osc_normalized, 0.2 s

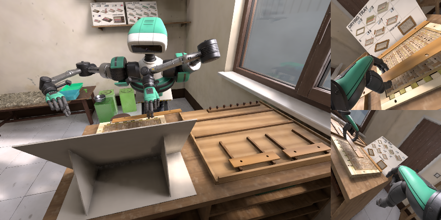R 419 -434 113, 36 32 -88, 66 58 48, 50, tips 15 2 124, 15 91 125, 6 44 74, -9 40 66, -21 40 59. L 434 -22 80, 12 2 -99, -99 -10 -12, 28, tips 15 -26 124, 23 -70 125, 6 -70 125, -10 -43 56, -22 -41 51. Base. Camera 1102 19 476, -87 5 -49, 9 100 -4

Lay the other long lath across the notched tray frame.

[0.000, 0.000, 0.000, 0.000, 0.000, 0.000, -0.04, 0.000, 0.000, 0.000, 0.000, 0.000, 0.000, 0.000, 0.000, 0.000, 0.000, 0.000, 0.000, 0.000, 0.000, 0.000, -0.102, -0.246, -0.007, -0.007, -0.049, -0.013, 0.73, 0.000, 0.006, 0.000, 0.000, 0.000, 0.000, 0.000, 0.000, 0.000, 0.000, 0.000, 0.000, 0.000, 0.000, 0.000, 0.000, 0.000, 0.000]
